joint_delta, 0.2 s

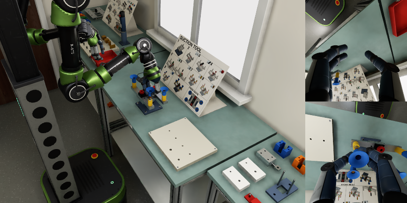R joints 1 -14 125 -35 -101 -111, 368 -276 169, -1 8 -100, -17 98 8, 8, tips 0 -11 144, 12 13 146, -12 13 146. L joints -36 -34 137 -46 -83 -97, 318 165 188, 26 -6 -96, 68 72 14, 42, tips 0 30 145, 12 -29 146, -12 -29 146. Torso joints 763. Base. Camera -213 -1152 970, 43 64 -63, 83 -56 -1

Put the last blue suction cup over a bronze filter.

R499494491500515511492t500521489i500480491m500479490 L500500500500500500501t500500500i500501500m500501500 B500500500
